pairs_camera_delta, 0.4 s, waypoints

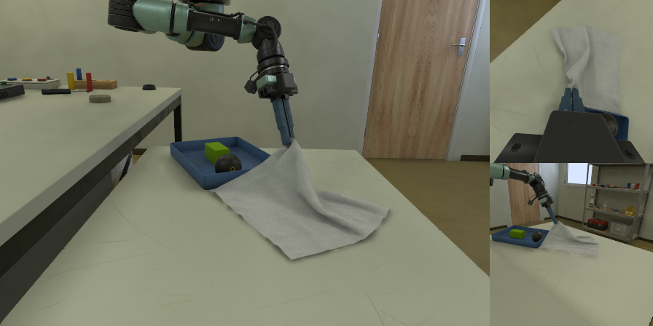R 92 -50 788, 19 97 -14, -83 8 -55, 2. Camera 1019, 2 -95 -32

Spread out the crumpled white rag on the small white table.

position x=+7 y=+37 z=+18 rotation rx=+12.8 ry=-2.2 rz=-1.0 grip=-2
